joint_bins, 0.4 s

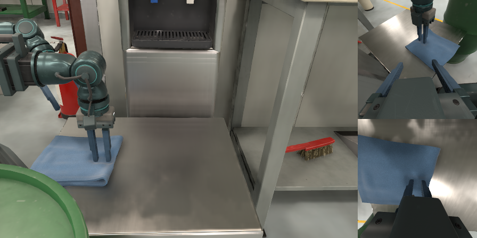R joints 43 3 9 0 -90 -88, 350 -452 447, 0 0 -100, 71 -71 0, 20. L joints -38 7 14 43 -61 -63, 380 -274 531, 0 -76 -64, -100 0 0, 80. Torso joints 195. Camera 56 -971 909, 64 57 -52, 68 -74 3

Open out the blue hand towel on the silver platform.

128 132 132 128 128 128 65 128 128 128 128 128 128 255 128
